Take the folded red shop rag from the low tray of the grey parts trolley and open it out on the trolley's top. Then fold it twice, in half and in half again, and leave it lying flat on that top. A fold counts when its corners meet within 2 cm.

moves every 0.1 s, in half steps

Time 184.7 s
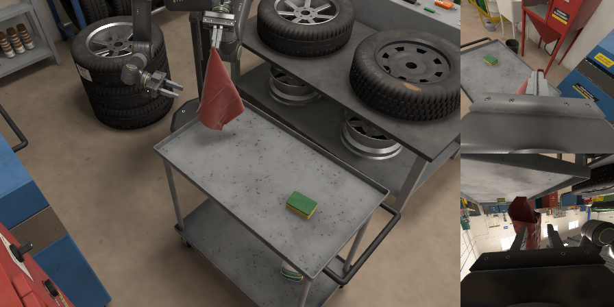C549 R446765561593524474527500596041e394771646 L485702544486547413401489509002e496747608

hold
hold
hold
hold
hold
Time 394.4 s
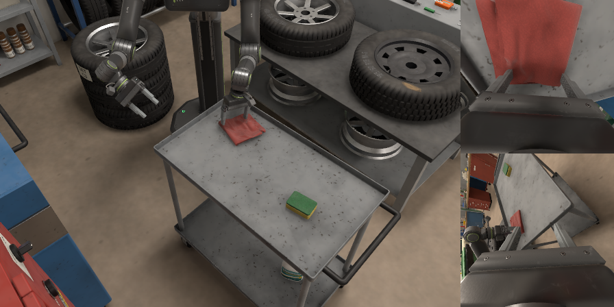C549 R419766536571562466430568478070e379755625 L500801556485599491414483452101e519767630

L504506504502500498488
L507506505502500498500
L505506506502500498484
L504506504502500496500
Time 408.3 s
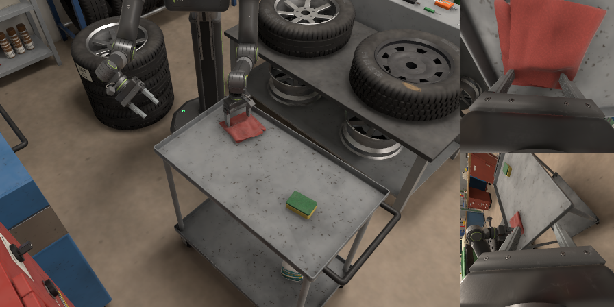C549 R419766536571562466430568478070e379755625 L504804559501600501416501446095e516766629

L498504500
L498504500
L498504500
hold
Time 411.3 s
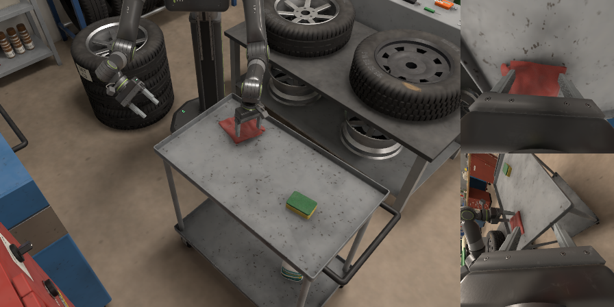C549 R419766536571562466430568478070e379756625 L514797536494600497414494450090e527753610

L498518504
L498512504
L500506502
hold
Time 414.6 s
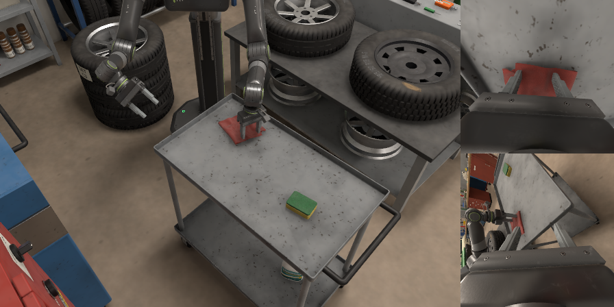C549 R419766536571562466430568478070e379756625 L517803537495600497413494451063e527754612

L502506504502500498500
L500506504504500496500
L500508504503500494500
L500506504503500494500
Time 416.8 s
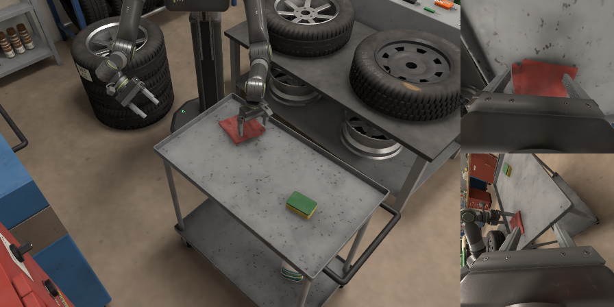C549 R419766536571562466430568478070e379756625 L519798539497600498414497449109e529754612

hold
L500508502
L500518502
L500520504
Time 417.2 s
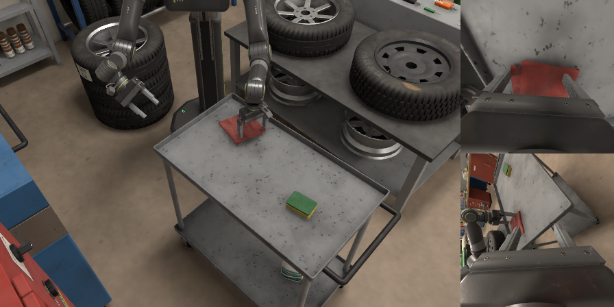C549 R419766536571562466430568478070e379756625 L519801539497600499414497449109e529754612

L500516504
L500510502
L500506502
hold
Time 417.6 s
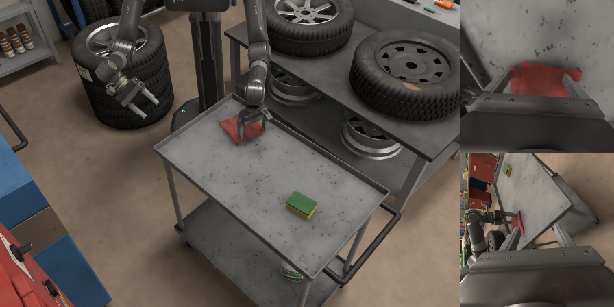C549 R419766536571562466430568478070e379756625 L519803539497600498414497449109e529755613

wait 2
L500500502
L498502500
L498502500
L500502500498500502500
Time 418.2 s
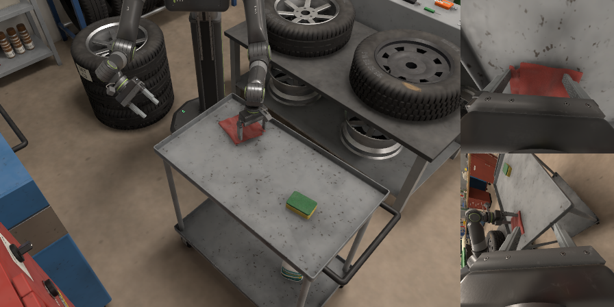C549 R419766536571562466430568478070e379756625 L519804539497600499414497449109e528755612

L500502502
L500504502
L500504502500500500495
hold
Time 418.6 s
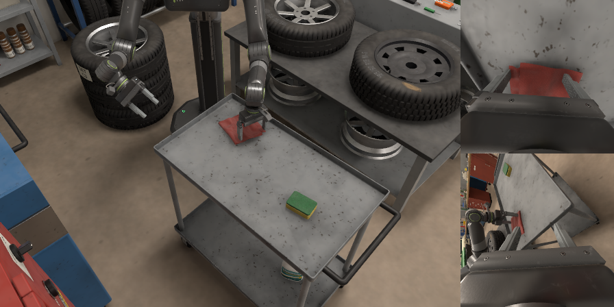C549 R419766536571562466430568478070e379756625 L519804538497600498414497449109e528755612

hold
hold
hold
hold
L500504504500500502497
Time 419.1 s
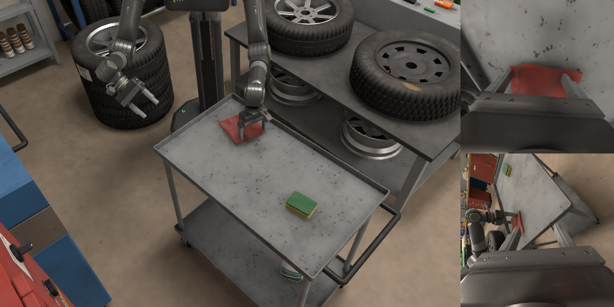C549 R419766536571562466430568478070e379756625 L519804538497600498414497449104e528755612

hold
L503504506498502502495
L505504508
L505504508498502502500
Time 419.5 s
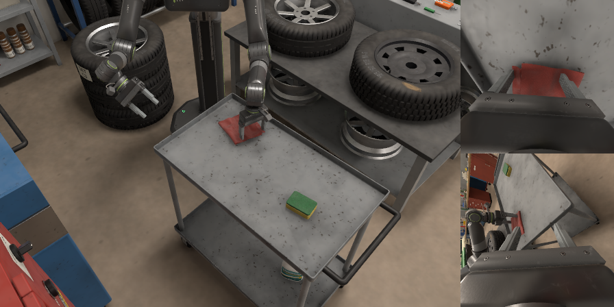C549 R419766536571562466430568478070e379756625 L519804539497600498414497450096e529755613

L505504508500502502500
L503504508500502502500
hold
hold
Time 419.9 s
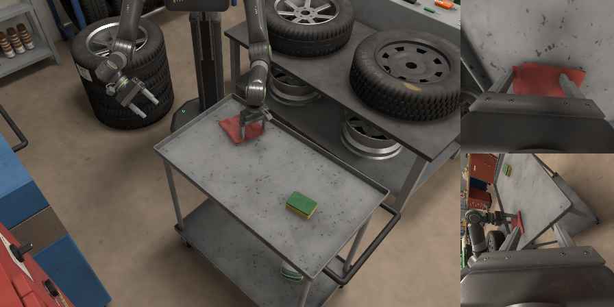C549 R419766536571562466430568478070e379756625 L520804540497600498413496451096e529755613

hold
L502502504
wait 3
L500496502
L500486502500500502490
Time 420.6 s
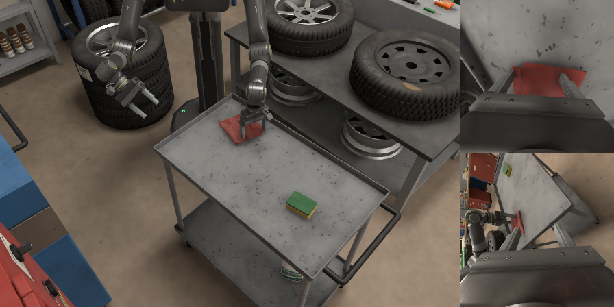C549 R419766536571562466430568478070e379756625 L520804540497600498413496451096e530755613

L500476502500500500490
L502474502498496500490
L506484501500488500500
L512494501502480498500
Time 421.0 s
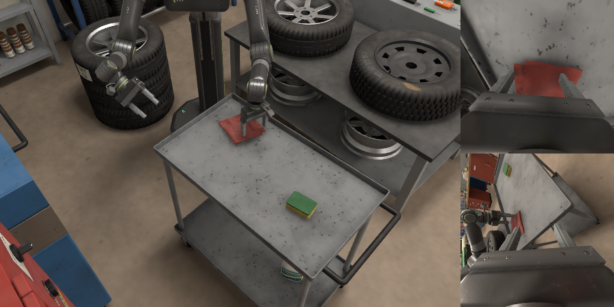C549 R419766536571562466430568478070e379756625 L521799540497600498415496447087e531755613

L516496500502476498471
L516498500502474498500
L516498500502474498500
L516498500502476498500
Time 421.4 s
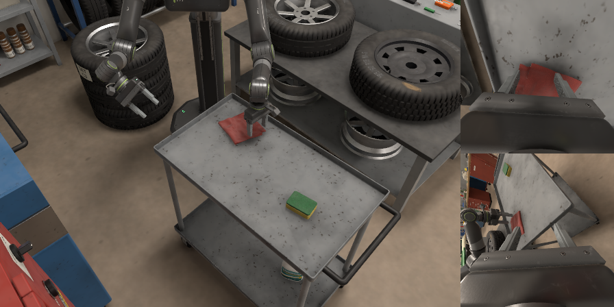C549 R419766536571562466430568478070e379756625 L524799539499600499427498432065e532754612

L514498500502476500500
L514498500500476500500
L508498501500486498500
hold
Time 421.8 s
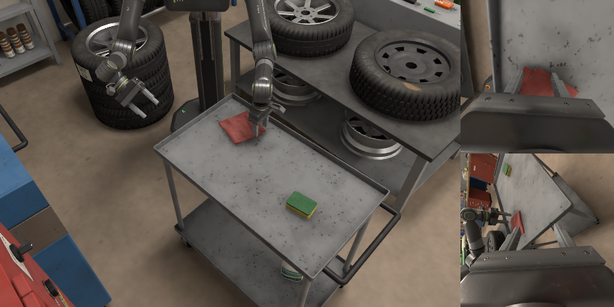C549 R420766536571562466430568478070e379756625 L527799539500600500439500421058e533753612

L500506502500500500500
L500512502
L500514504
L500512504
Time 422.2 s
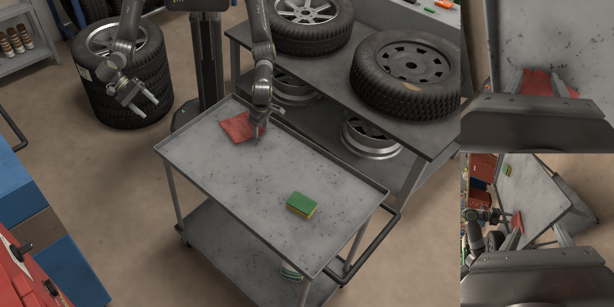C549 R419766536571562466430568478070e379756625 L527802539500600500439500421058e533753612

L498508502
hold
hold
hold
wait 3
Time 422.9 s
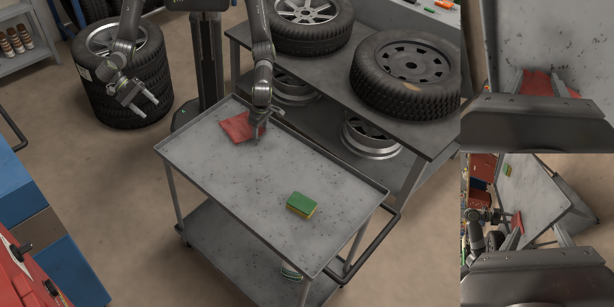C549 R420766536571562466430568478070e379756625 L527803539500600500439500421058e533754612

L498502504500502500500
hold
hold
L500500502500500500497
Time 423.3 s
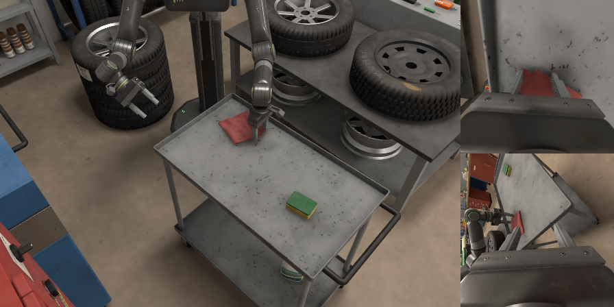C549 R419766536571562466430568478070e379756625 L526803539500600500438500422058e533754612

L500502502500500500494
hold
hold
L498500502
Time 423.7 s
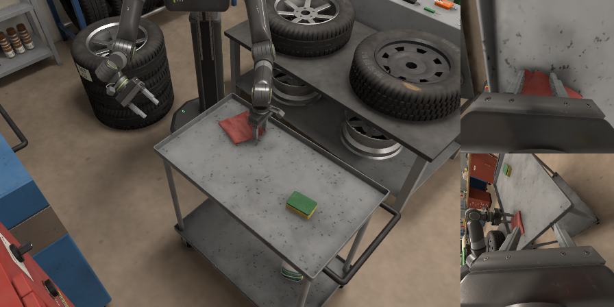C549 R419766536571562466430568478070e379756625 L526804539500600500438500422052e533754612

L498502502500500500497
L500500504500498500500
L503500506498496500497
L505502506498494500500
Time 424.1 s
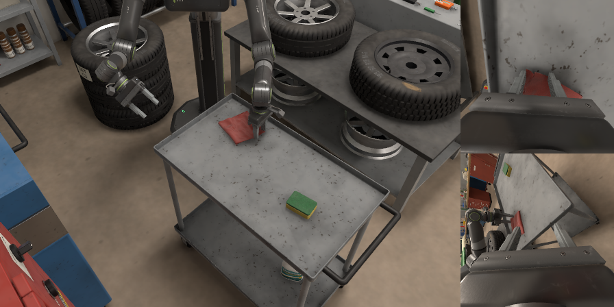C549 R419766536571562466430568478070e379756625 L527804539500600499440499420046e533754613

L505502506500494500496
L505502506500494500500
L505504506500494500500
L507504505500494500500
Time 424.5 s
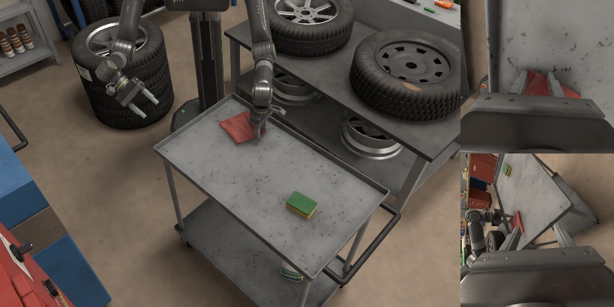C549 R419766536571562466430568478070e379756625 L527804540500600499443499418042e533754613

L507502505500494500500
hold
hold
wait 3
L502504504500498500496
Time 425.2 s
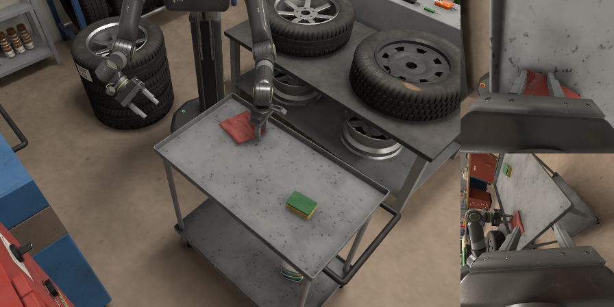C549 R419766536571562466430568478070e379756625 L528804540500600500445499416042e534754613

hold
L502502504500498498492
L507502507
L507502509500496500500
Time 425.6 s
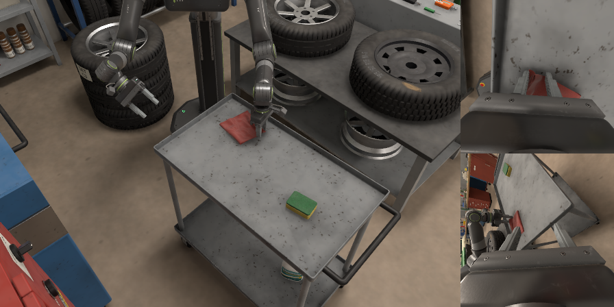C549 R419766536571562466430568478070e379756625 L528804540500600499446500416034e534755614

L507502509500494500500
L507504507500494500504
hold
hold
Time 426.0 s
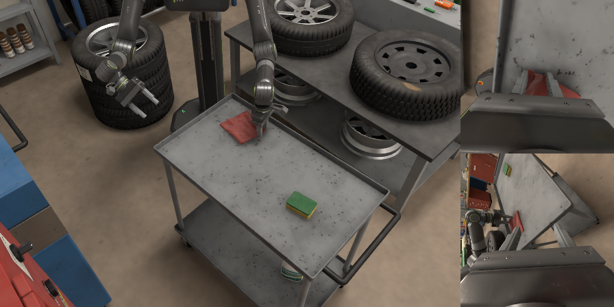C549 R419766536571562466430568478070e379756625 L529804541500600499449500414037e535755614

hold
L504504504500502500504
L505504506500504500500
L505504508500504500500
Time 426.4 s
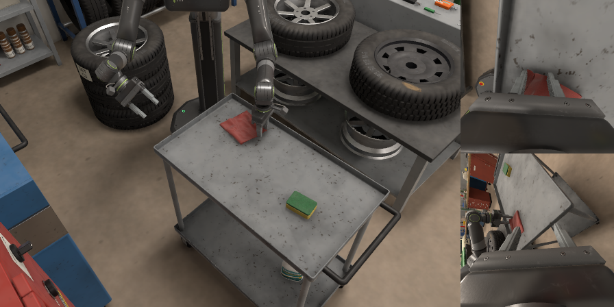C549 R419766536571562466430568478070e379756625 L529804541500600499448499415041e535755614

L505504508500506500500
L505504506
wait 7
L502504504500500500504
hold
L504504504500502498507
